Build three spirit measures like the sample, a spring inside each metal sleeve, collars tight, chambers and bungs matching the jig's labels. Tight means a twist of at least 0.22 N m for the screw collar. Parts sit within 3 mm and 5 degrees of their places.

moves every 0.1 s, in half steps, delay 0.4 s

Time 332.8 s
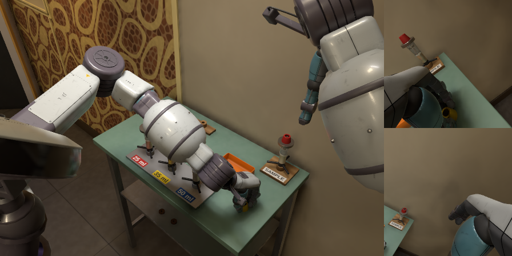C539 R566600391500600501575500566119t521487652i530630654m506630655e580621293 L538732427500600499425499434020t521462654i534423656m509420655e432626468

hold
L500486500e503486497
L500460500e499470498
Re501494494 L497428503t501493499m500503499e481452502
L489406506e468442506
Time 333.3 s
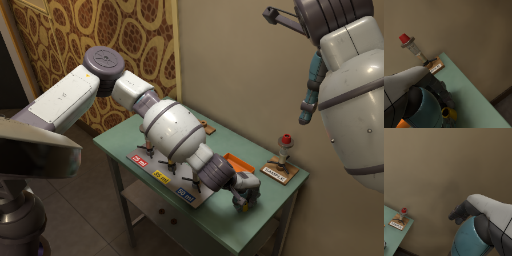C539 R566600391500600501575500566119t521487652i530630654m506630655e580621293 L538732427499600499425499434019t521461653i534423655m509420655e432626468

L480394514e454436507
L468396518t501492498i499505499e442438509
L457400530e430444509
L448410538e415450510
L439418545e405456508
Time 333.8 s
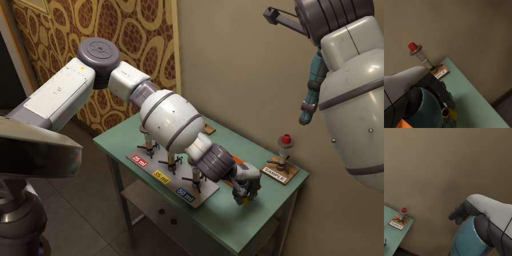C539 R566600391500600501575500566119t521487652i530630654m506630655e580620292 L538720428500600499425499434019t521461653i534423655m509420655e428617469

L429426549e393468508
L421438555e387482508
Re500498500 L418448558e382490502
L416456562e378494497
L412470563e376508494
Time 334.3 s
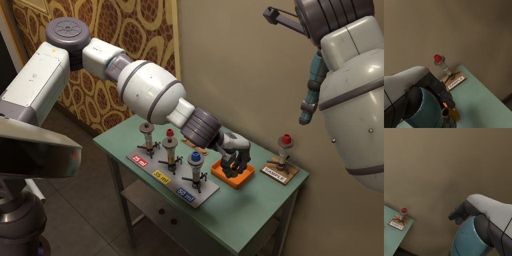C539 R566600391500600501575500566119t521487652i530630654m506630655e580620292 L527696435500600499425500434019t521461653i534423655m509420655e409604471

L410474564498502501500e378516487
L410482564e378528484
L409492565e381532479
L409502565
L416516559
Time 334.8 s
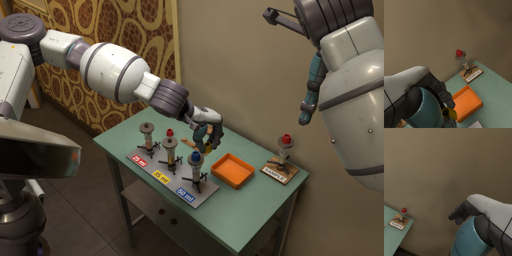C539 R566600391500600501575500566119t521487652i530630654m506630655e580620292 L506683450500600499425499434019t521461653i534423655m509420655e379602471

L431524549
L452530537
L474532522
L489524509
L497512503
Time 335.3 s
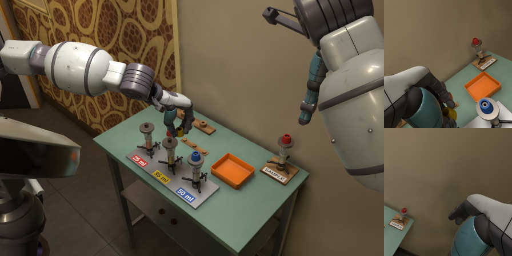C539 R566600391500600501575500566119t521487652i530630654m506630655e580620292 L484682466500600498424499435019t521461653i534423655m509420655e349611466

L500502500
hold
hold
L499502498502500499500
L497506497503500497500
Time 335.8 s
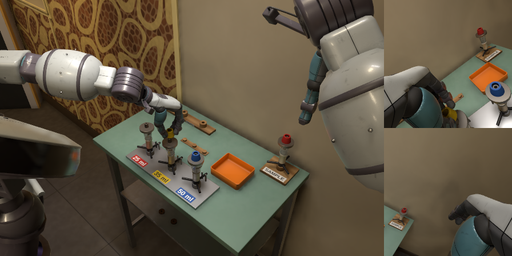C539 R566600391500600501575500566119t521487652i530630654m506630655e580620292 L477688472500600498424499435019t521461653i534423655m509420655e342617464

L496510495505500496500
L497512497
L497512500
L498512501
L500514500e503496503
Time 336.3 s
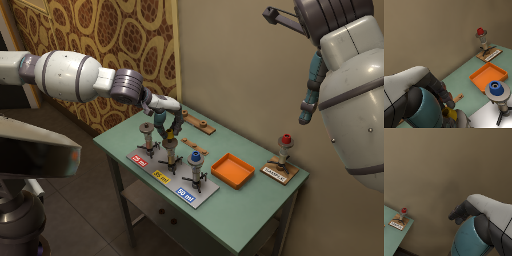C539 R566600391500600501575500566119t521487652i530630654m506630655e580620292 L477689471501600500424500435019t521461653i534423655m509420655e342617464

L500514500
L500512500
L500512500
L500512500
L500510500
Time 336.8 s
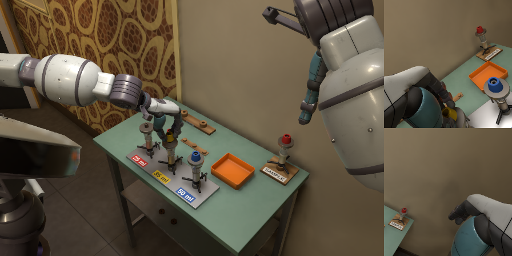C539 R566600391500600501575500566119t521487652i530630654m506630655e580620292 L476692471502600501424502435019t521461653i534423655m509420655e341618463

hold
hold
hold
L500502500t501496499i500503499m500502499
Lt500499500i500501500m500501500
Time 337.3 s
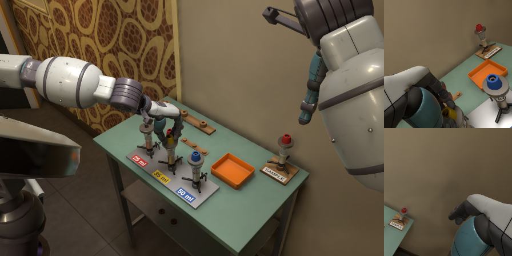C539 R566600391500600501575500566119t521487652i530630654m506630655e580620292 L476695471502600501424502435019t521461653i534423655m509420655e341618464

Lt500501500i500499500m500499500
L500498500
Lt500501500i500499500m500498500
L500492500t500501500i500498500
L500472503t500505500i499495500m500495500
L499454511t501508500i499491500m500492500
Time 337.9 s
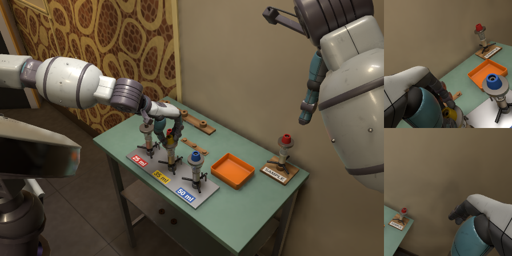C539 R566600391500600501575500566119t521487652i530630654m506630655e580620292 L476695471502600501424502435021t521462654i534422655m509419655e342618464

L494458544t501508500
L488478580m500497500
L486508602498500501500e493500498
L487532607m500502500e503500503
L490548604498500501500i500500499e512500505
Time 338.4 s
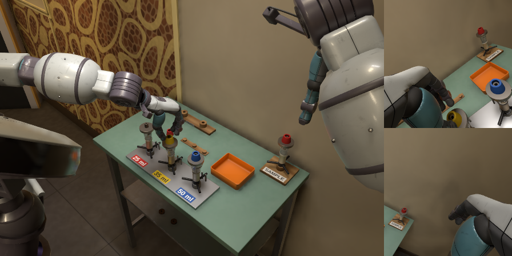C539 R566600391500600501575500566119t521487652i530630654m506630655e580620292 L476689472502600501424502435034t521468654i533415655m509413655e341618463

L488560598
L491560596e518516509
L488566593e522524511
L487570591e530518514
L489572587
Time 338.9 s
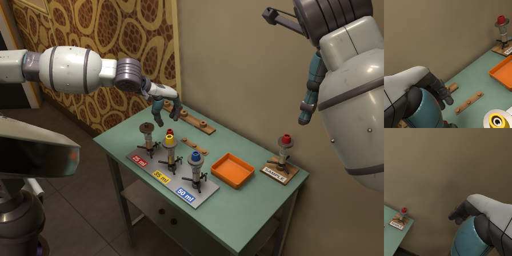C539 R566600391500600500575500566119t521487652i530630654m506630655e580620292 L474694497500600499424500435039t521472654i533413655m509412655e340618463

L490568573501500502500
L495560556
L497546537
L497534521
L498518507
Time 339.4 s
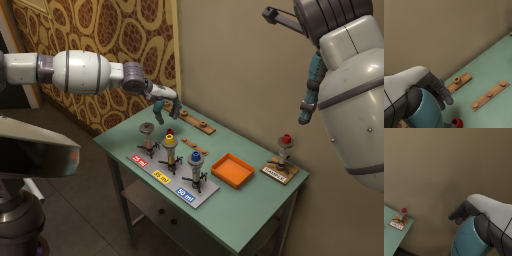C539 R566600391500600500575500566119t521487652i530630654m506630655e580620292 L471711520500600499424499435039t521472654i533413654m509413655e346621466

hold
L500502500
hold
hold
hold
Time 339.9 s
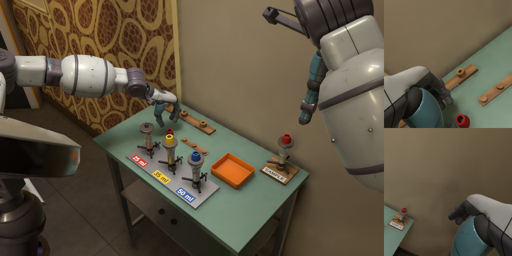C539 R566600391500600501575500566119t521487652i530630654m506630655e580620292 L470720527500600499424499435039t521472654i533413654m509413655e352624468

L503510495499498498500
L507524489
L508538488
L506544492
L503542497e518502506
L500534500e515504506
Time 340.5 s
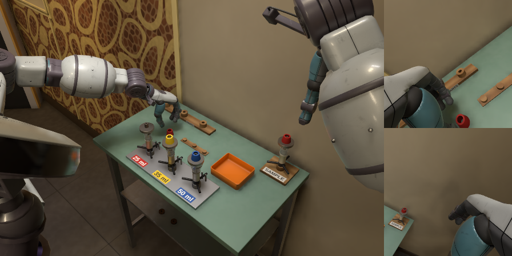C539 R566600391500600501575500566119t521487652i530630654m506630655e580620292 L471721527500600499425500434039t521472654i533413654m509413655e352624468

L501522502500500500500
L497516500
L500504500
hold
hold
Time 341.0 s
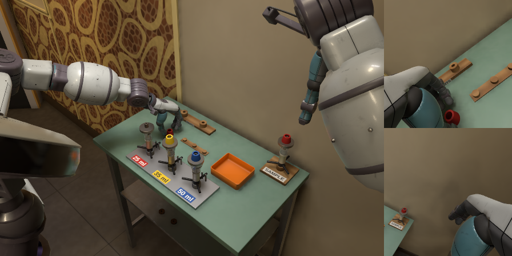C539 R566600391500600501575500566119t521487652i530630654m506630655e580620292 L472730525500600499425500434039t521472654i533413654m509413655e356626470

Lt500497500i500501500m500502500
Lt500494500i500504500m500506500
Lt500494500
Lt500494499i500504500m500506499
Lt500495499i500504500m500506499
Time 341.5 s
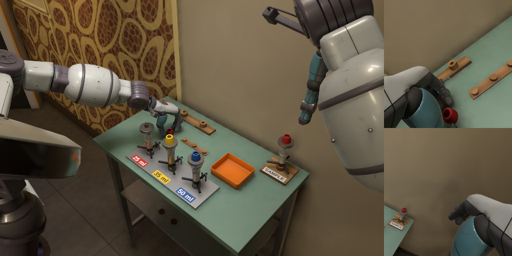C539 R566600391500600501575500566119t521487652i530630654m506630655e580620292 L472732525500600499425499434039t521472654i533413654m509413655e356627470

Lt500495500i500504500m500505500
Lt500497500i500504500m500504500
Lt500502500i500504500m500499500
Li500504500
Li500505500
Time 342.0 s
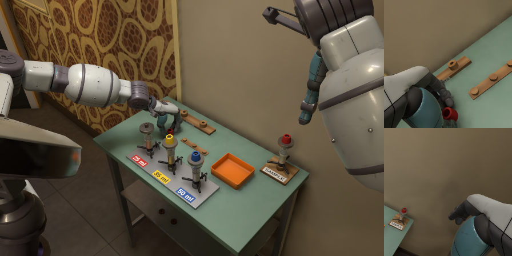C539 R566600391500600501575500566119t521487652i530630654m506630655e580620292 L472732525500600499425499434023t522463653i533418654m509421654e356627470

Lt500496500i500500499m500502500
Lt500494499i500500499
hold
Lt500496499m500502499
L500488500i500502500
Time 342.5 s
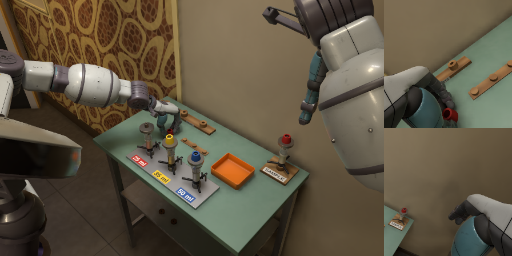C539 R566600391500600501575500566119t521487652i530630654m506630655e580620292 L472732525500600499425499434023t521465653i533424655m509421654e356627470

L499466498m500503499
L498436494
L494414487e466476487
L488406476t500496499
L483406470
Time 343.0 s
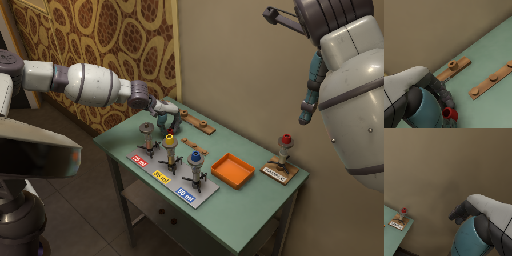C539 R566600391500600500575500566119t521487652i530630654m506630655e580620292 L472731525500600498425499434020t522463653i534422654m509422654e356627470

L478412461t500495499i499503499m500503499
L476414455t500494499
L472420448
L467424441
L465430436498502501500
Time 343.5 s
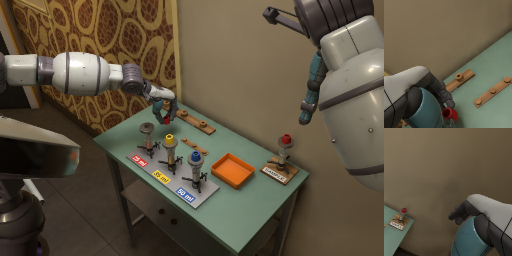C539 R566600391500600501575500566119t521487652i530630654m506630655e580620292 L469710520500600499425500434020t522463653i534423654m509423654e346622466

L463440430
L463456430
L465476436
L473498452
L486514470
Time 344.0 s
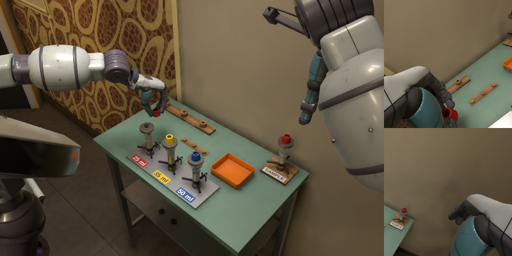C539 R566600391500600501575500566119t521487652i530630654m506630655e580620292 L461690506500600499424500435019t522462653i533423654m509423654e332624459

L494520487
Lt500496499i500501500
hold
hold
Li500502499
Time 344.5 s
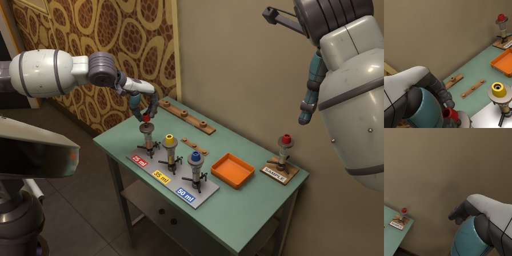C539 R566600391500600501575500566119t521487652i530630654m506630655e580620292 L454687493500600499424500435019t522462653i533423654m509423654e321627453

L500500500
L499504498
L497506500500500497500
L497510500
L499512498
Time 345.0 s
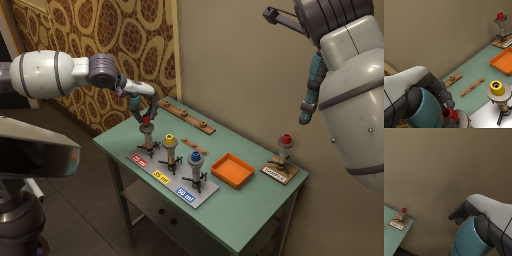C539 R566600391500600501575500566119t521487652i530630654m506630655e580620292 L454688493500600499424499435020t522463653i533423654m509423654e321627452

L499512498
L500512500
L500512500
L500514500
L500514500
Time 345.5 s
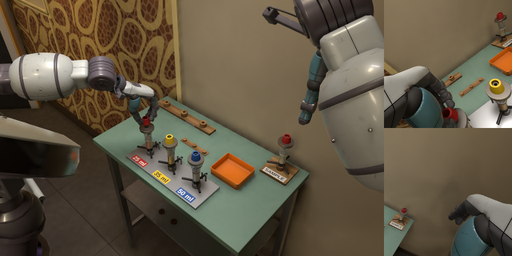C539 R566600391500600501575500566119t521487652i530630654m506630655e580620292 L454690493501600499424500435020t522463653i534423654m509423654e320628452

L500512500
L500510500
hold
hold
hold
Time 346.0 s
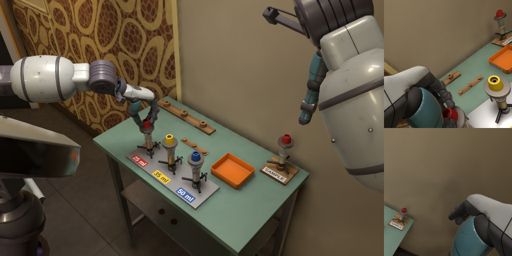C539 R566600391500600501575500566119t521487652i530630654m506630655e580620292 L454693493501600499424500435020t522463653i534423654m509423654e321628452

L500500500t500497499i500501500m500502499
L500502500t500499500i500501500m500501500
Lt500501500i500499500m500499500
L500500500
L500496500t500501500i500498500m500498500
L500492500t500501500
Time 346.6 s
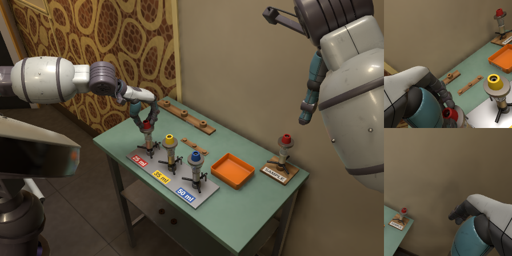C539 R566600391500600501575500566119t521487652i530630654m506630655e580620292 L454694493501600499424500435020t521463653i534423654m509423654e321628452

L497474497t500504500i500496500m500496500
L492454491t500507500i500492500m500492500
L476434474i500493500
L456430453e457524463
L443432441e446536451
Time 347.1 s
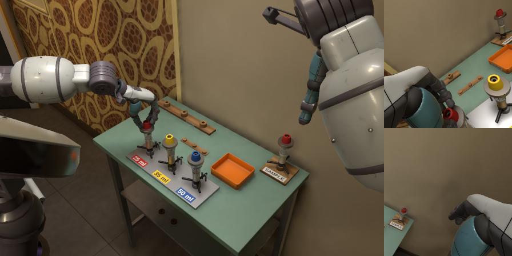C539 R566600391500600501575500566119t521487652i530630654m506630655e580620292 L454694493501600499424500435024t521465653i534421654m509421655e321628452

L438440434e445540449
L446448441e455536454
L454470447498502501500
L467486463
L477496475
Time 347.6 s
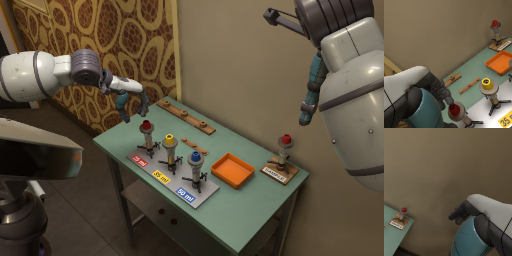C539 R566600391500600500575500566119t521487652i530630654m506630655e580621292 L445678484502600499424501435038t521471653i534413654m509413655e312633445

L487502487
L496502495
hold
hold
hold
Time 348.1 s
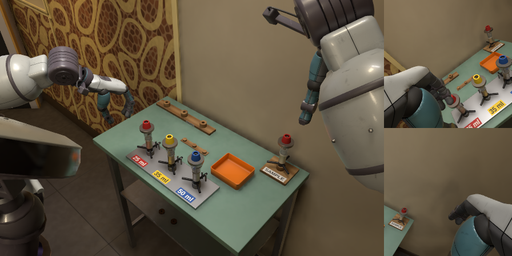C539 R566600391500600501575500566119t521487652i530630654m506630655e580620292 L435672473502600499424501435038t521471653i534413654m509413655e303640436

hold
hold
hold
hold
hold
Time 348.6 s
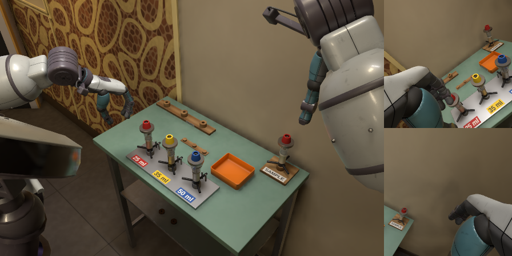C539 R566600391500600501575500566119t521487652i530630654m506630655e580620292 L435672473501600499424500435038t521471653i534413654m509413655e303640435

hold
hold
hold
hold
hold
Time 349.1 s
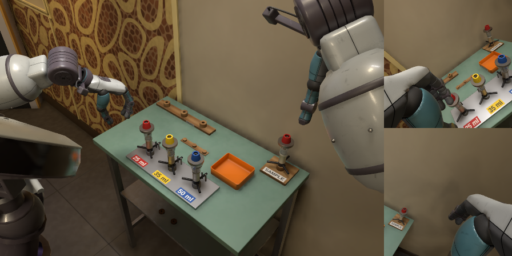C539 R566600391500600501575500566119t521487652i530630654m506630655e580620292 L435672473501600499424500435038t521471653i534413654m509413655e303640435

done
